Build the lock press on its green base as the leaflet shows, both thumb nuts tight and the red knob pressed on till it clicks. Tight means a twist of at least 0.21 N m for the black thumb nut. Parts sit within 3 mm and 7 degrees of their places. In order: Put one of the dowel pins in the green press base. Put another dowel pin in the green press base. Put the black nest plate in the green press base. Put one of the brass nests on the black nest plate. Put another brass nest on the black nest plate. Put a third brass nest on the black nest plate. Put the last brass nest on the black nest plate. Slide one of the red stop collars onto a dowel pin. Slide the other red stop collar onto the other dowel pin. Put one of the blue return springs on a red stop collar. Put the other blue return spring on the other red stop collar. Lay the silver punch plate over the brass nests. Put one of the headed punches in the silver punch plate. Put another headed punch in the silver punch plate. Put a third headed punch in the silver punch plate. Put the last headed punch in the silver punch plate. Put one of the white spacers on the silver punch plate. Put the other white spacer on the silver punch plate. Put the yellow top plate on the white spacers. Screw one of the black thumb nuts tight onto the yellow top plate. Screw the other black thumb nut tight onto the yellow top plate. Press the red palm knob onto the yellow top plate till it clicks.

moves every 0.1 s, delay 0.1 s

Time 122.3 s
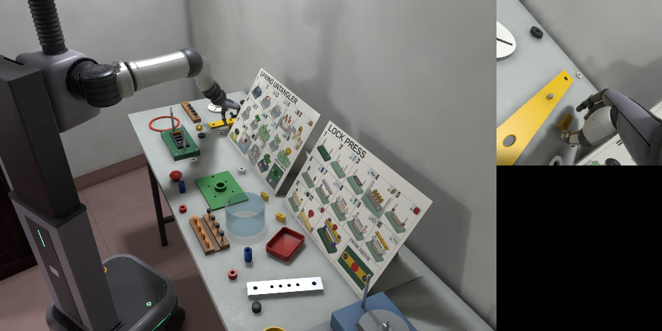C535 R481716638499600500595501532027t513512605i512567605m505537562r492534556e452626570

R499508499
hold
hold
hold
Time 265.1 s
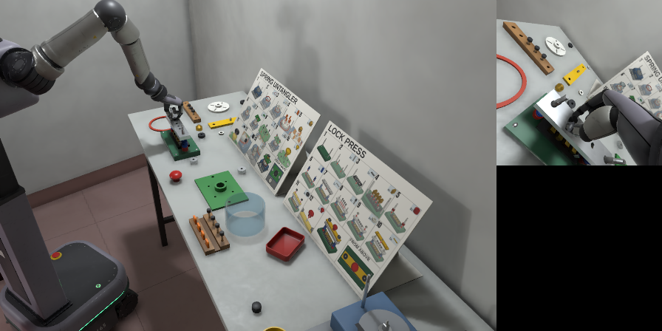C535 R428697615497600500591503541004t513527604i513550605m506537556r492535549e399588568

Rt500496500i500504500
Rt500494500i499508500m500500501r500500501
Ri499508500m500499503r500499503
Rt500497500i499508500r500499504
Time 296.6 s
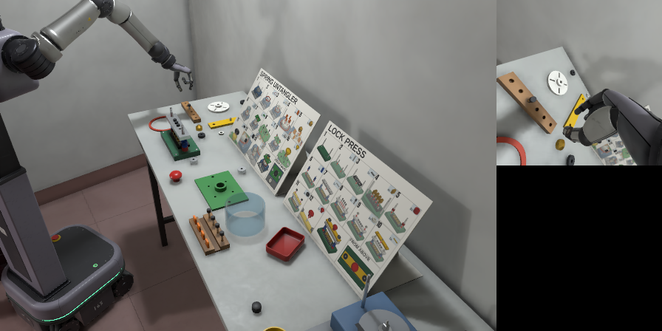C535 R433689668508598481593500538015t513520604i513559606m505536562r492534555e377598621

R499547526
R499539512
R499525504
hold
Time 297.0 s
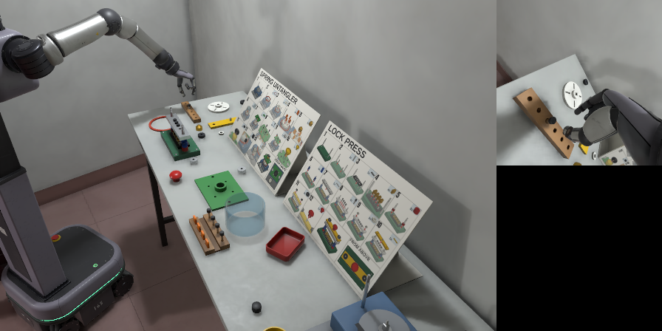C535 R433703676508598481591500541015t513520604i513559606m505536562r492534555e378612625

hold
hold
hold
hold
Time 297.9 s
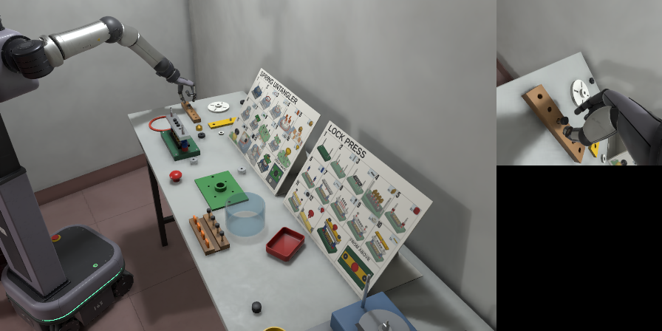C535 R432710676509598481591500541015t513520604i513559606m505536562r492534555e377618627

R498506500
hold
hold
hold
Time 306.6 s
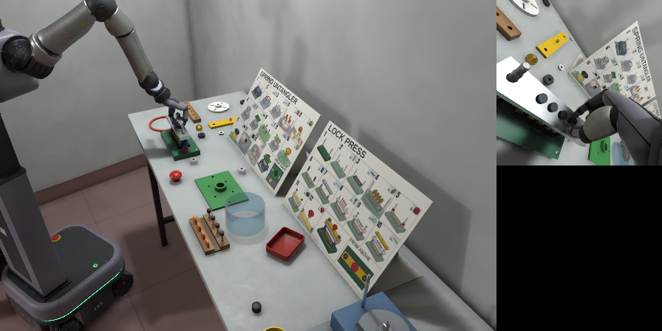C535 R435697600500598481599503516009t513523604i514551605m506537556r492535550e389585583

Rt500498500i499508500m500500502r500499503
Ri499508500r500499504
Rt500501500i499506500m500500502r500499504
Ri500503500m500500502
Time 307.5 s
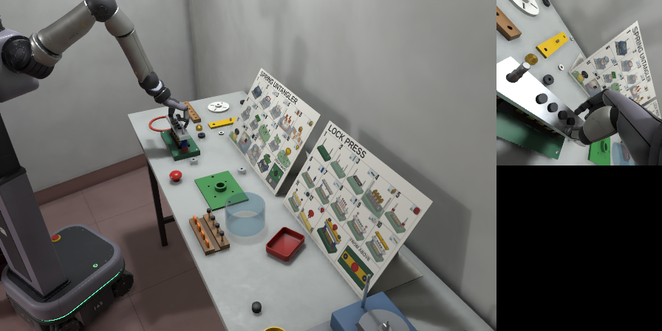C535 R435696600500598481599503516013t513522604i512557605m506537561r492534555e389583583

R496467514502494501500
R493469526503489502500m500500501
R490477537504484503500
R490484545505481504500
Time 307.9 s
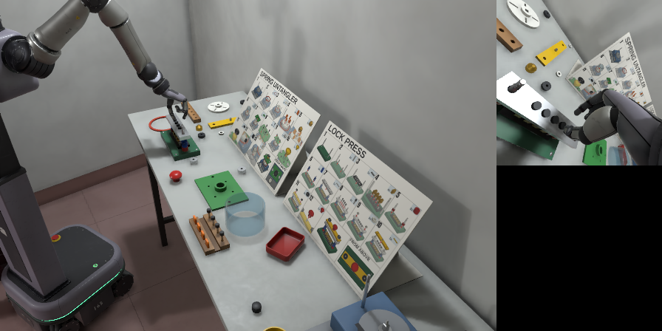C535 R434687605500599483597504523013t513521604i512557605m506537562r492534555e382576585

R489488549506480504500
R489490550506479504500
R488490550506479504500
R488490548506480504500
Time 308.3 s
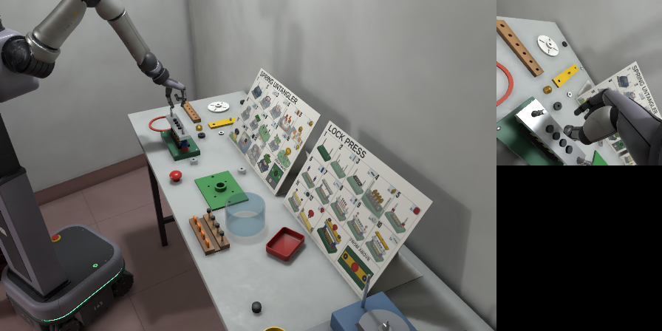C535 R430683622498599489588506547013t513521604i512557605m506537562r492534555e381575588

R489490545506481504500
R491492538505484503500
R494494524
R497497512502495501500
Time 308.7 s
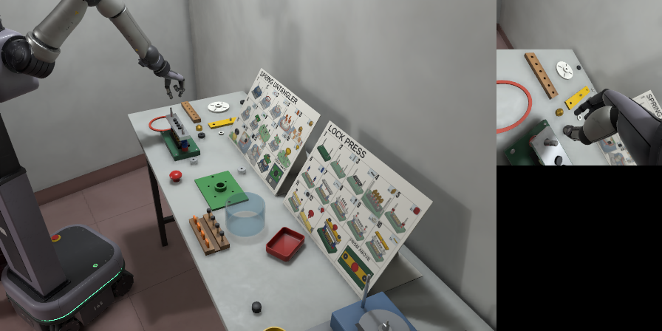C535 R427681634496600494579507562013t513521604i512557605m506537562r492534555e380575591

hold
hold
hold
Ri500501500
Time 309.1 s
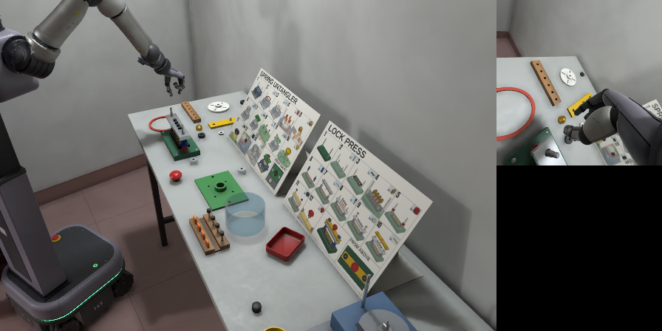C535 R427680636496600495577506564013t513521604i512557605m506537562r492534555e380575591

Rt500494501i500507501
Rt500484502i500518502
Rt500474500i500524500
Rt500473498i500525497
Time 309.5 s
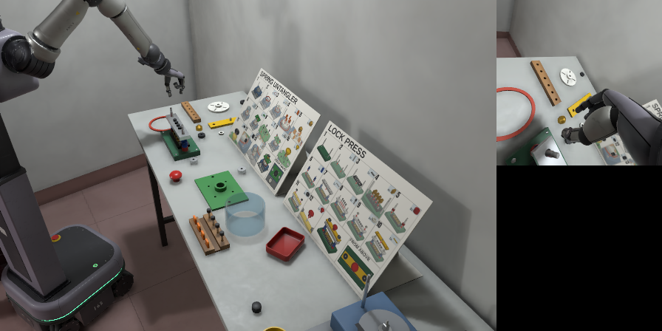C535 R427680636496600495577506564034t513508606i512573607m506537562r492534555e380575591

hold
hold
hold
hold
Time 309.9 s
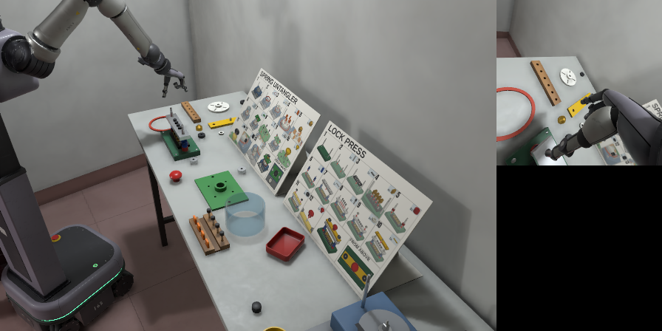C535 R427680636496600495577506564060t513490603i512589604m506537562r492534555e380575591

B500499500
B499493500
B498481500
B497467500
B496455500
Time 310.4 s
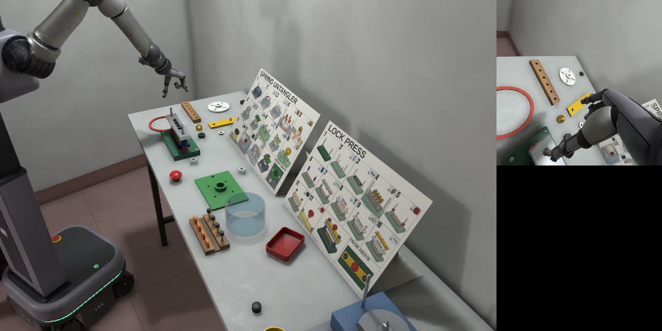C535 R429680634496600495577506564061t513490603i512589604m506537562r492534555e386575586

B495446499
B494439499
R499499500 B493434499
B493432500
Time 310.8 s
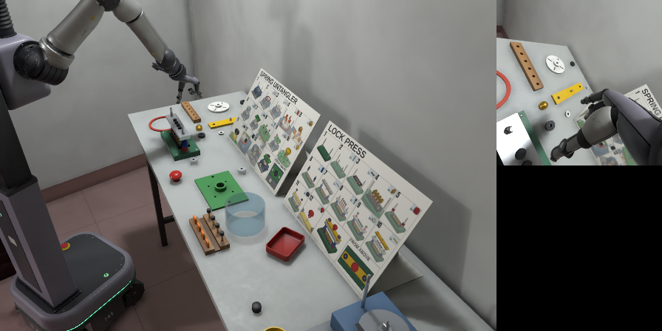C535 R448680618496600495577506563061t513490603i512589604m506537562r492534555e404575570

B493434500
B494438499
B495444499
B496453500
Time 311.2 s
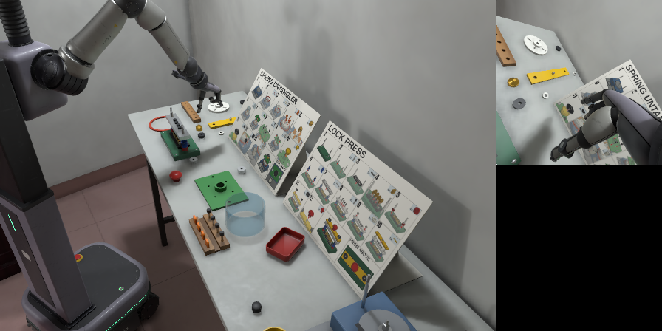C535 R470680598496600495577506563061t513490603i512589604m506537562r492534555e423575553

B496464500
B497477500
hold
hold
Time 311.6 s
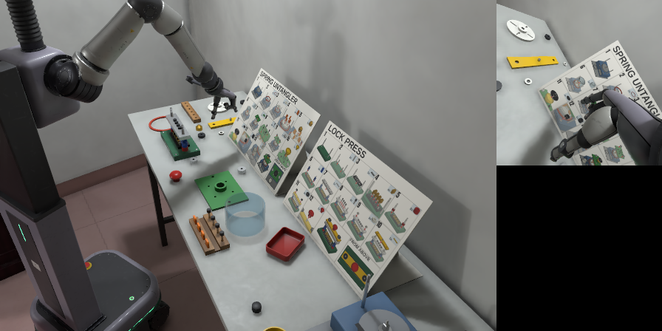C535 R478680590496600495577506563061t513490603i512589604m506537562r492534555e431575546

hold
hold
hold
hold
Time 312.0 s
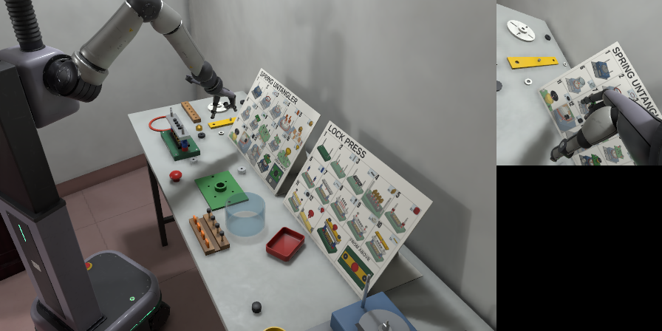C535 R478680591496600495577506563061t513490603i512589604m506537562r492534555e431575546

hold
hold
hold
hold
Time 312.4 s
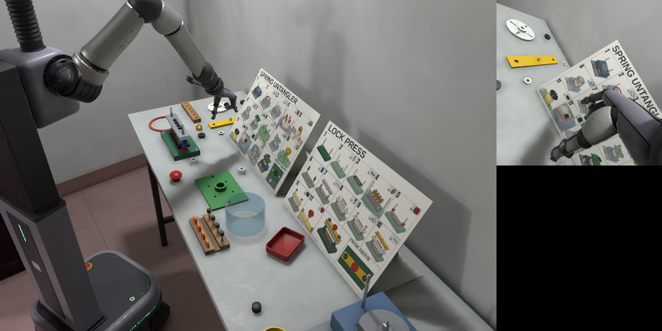C535 R478680591496600495577506563061t513490603i512589604m506537562r492534555e431575546

hold
hold
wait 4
R497509512502495501500t500509500i500490499
R494520526503489502500t500514496i500483491
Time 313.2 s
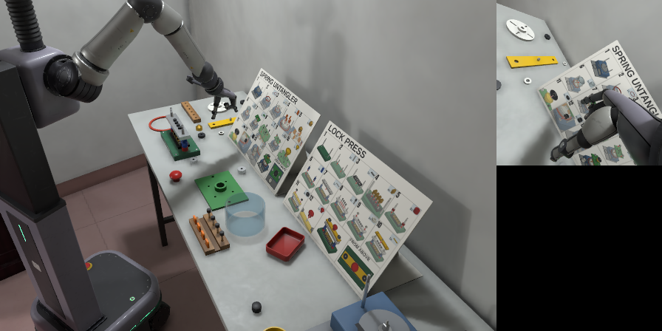C535 R478681592496600495577506564058t513491604i512587604m506537562r492534555e432576546

R491533540505483503500t500515490i500484489
R490540549506480504500t500513487i501489488
R489544554507478504500t500510490i501490494
R488545557507477504500t500506497i500501500
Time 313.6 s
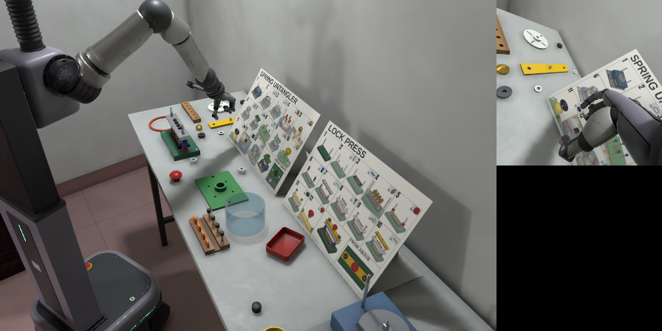C535 R475690604493600499564506576032t513508594i513569593m506537562r492534555e440589548

R488545557508477504500t500505499i501494498m500499499r500500499
R488545555508477504500t500504499i500497499m500499500r500500501
R491546543506482503500t500507498i501491497r500500499
R493544530505487503500t501514496i502487496m500500498r500500498
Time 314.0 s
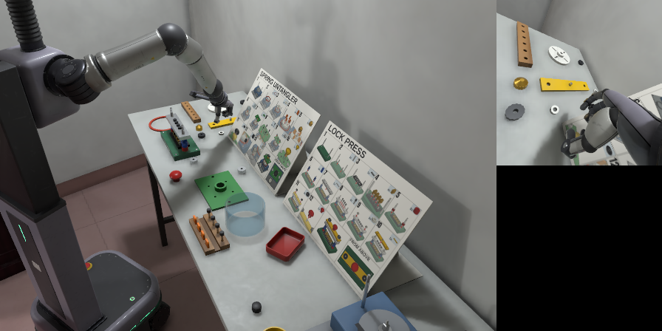C535 R471707623487599504541502591021t513515591i514562591m506536562r492534555e445608556

R496532516t500500499i500498500m499500500r500499500
R497518507t501505499i501495499m500500499r500500499
Rt500494501i498508502m500500502r500500502
Ri499506502
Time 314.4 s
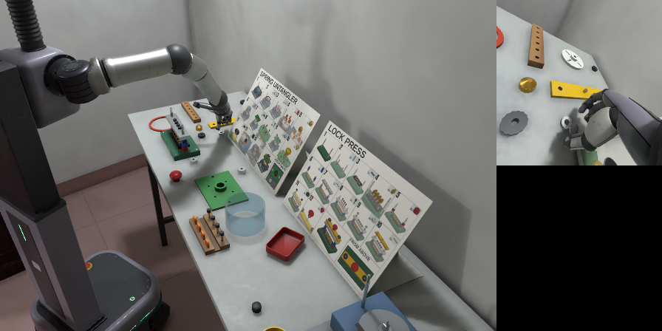C535 R470715628485599505535500594013t514521590i515556590m505536561r492534554e446619558

Rt500495501
hold
R499499500
hold
hold
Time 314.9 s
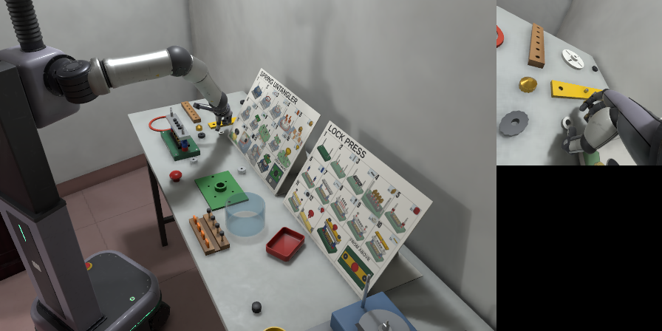C535 R470715628485599506535500594020t514516591i513563592m505536563r492534556e446619558

R499509501500500499500
R499518502
R499523502
R499519502
R499512501
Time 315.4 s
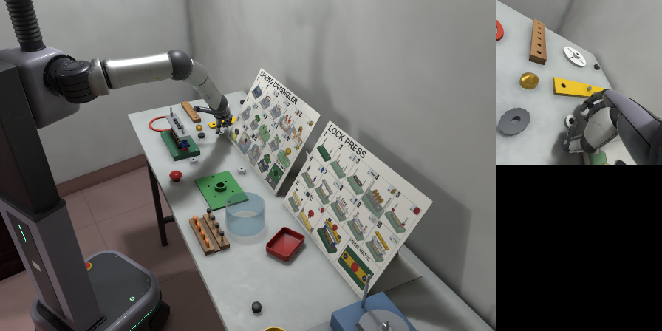C535 R470721628486599505535500594021t514516591i513563592m505536563r492534556e445624559

hold
hold
hold
hold
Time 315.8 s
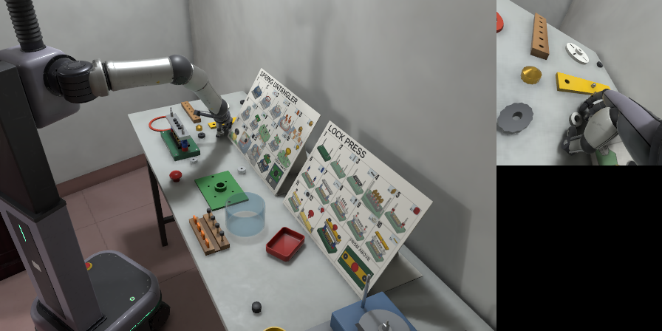C535 R470723628486599506535500594021t514516591i513563592m505536563r492534556e445626559

R499500500
R499501500
R499503500
R499503500
R499503500
R499499500
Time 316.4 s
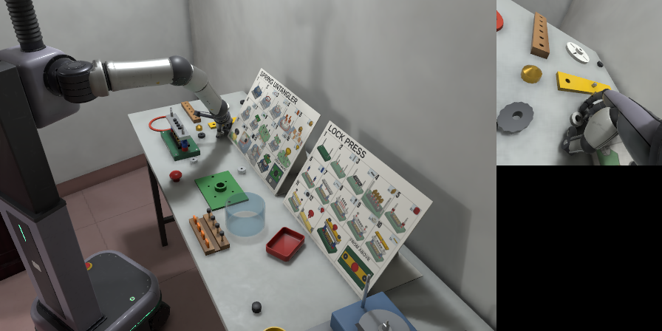C535 R470724628486599506535500594021t514516590i514563592m505536563r492534556e445627559

hold
hold
hold
hold
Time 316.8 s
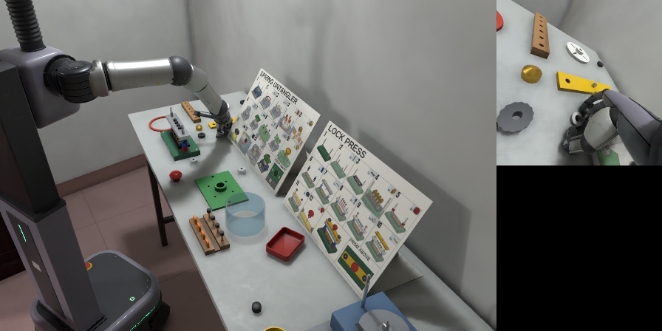C535 R470724628486599506535500594021t514516591i514563592m505536563r492534556e445627559

hold
Rt501505500i501495500
hold
Ri501495500
Ri500495500
Rt500502500i500495500
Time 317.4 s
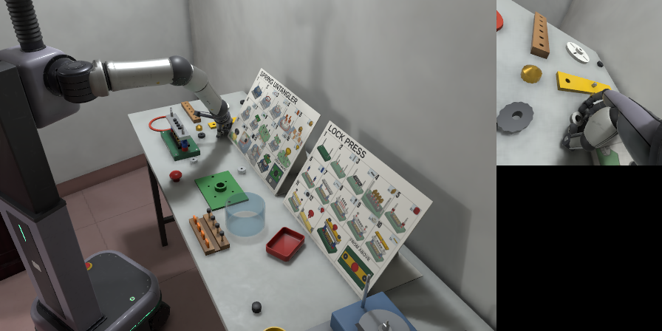C535 R470724628486599506535500594012t515521591i514556592m505536563r492534556e445627559

Ri501495500
Rt500503500i501495500
Rt500503500i501495500
Rt500501499i500498499m500500499r500500499
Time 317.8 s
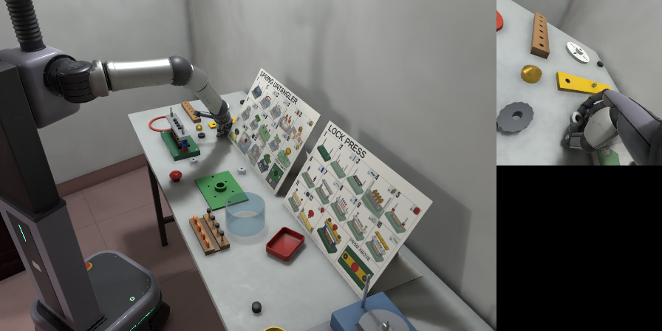C535 R470724628486599506535500594009t514522591i515552592m505536563r492534556e445627559

R499492499t500503498i500497497m500500497r500500497
R499483499
R499473499t501505498i501495498m500500497
R498469500m500500497r500500498
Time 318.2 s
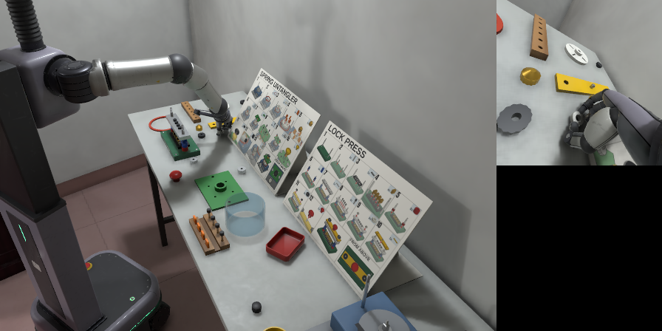C535 R470720628486599506535500594008t515524590i515553591m506536560r492534553e445623558

R499474500t500503499r500500498
Rm500500497r500500498
hold
R499497500m500500497r500500498
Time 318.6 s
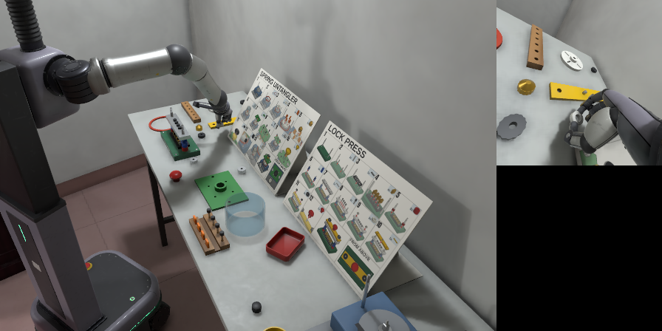C535 R470714628486599506535500594008t515524591i515553592m506536556r492534551e445617558

hold
hold
R487491499500505500500
R475483498500511500500m500501500r500501499
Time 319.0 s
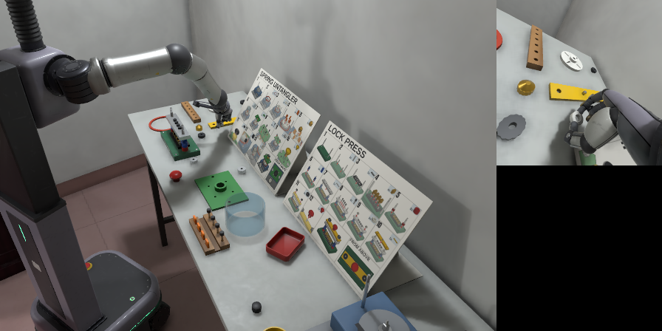C535 R469713628486599506537500593008t515524591i515553592m506536554r492534549e445617558

R462475497500517500500
R455470495500521501500
R451468495500522501500
R450467495500523501500
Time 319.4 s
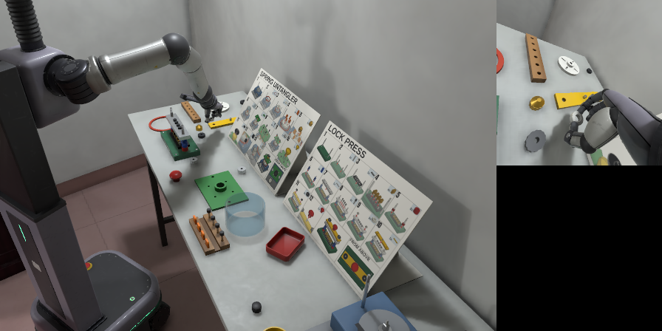C535 R457705627487599509554500584008t515524591i515552592m506537555r492535549e445606555

R449467495499523501500
R449467495499523501500e489473502
R449467494499523500500
R449468494499523500500
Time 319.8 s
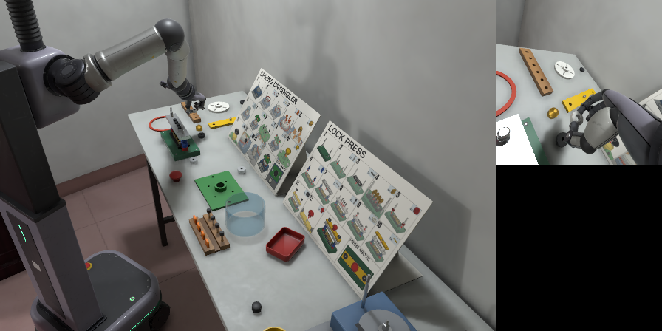C535 R440693626489599513576500565008t515524591i515552592m506537555r492535549e442597554

R450468495500523500500
R452471495500523500500
R461486496500518500500
R473502497499513500500
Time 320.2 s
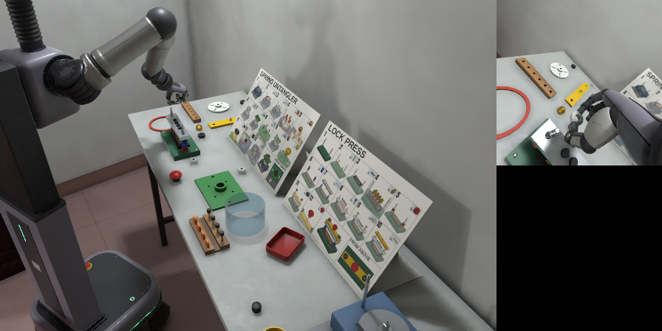C535 R426686624492599515589500545008t515524591i515552592m506537555r492535549e436590559

R485509498
hold
R497503500
hold
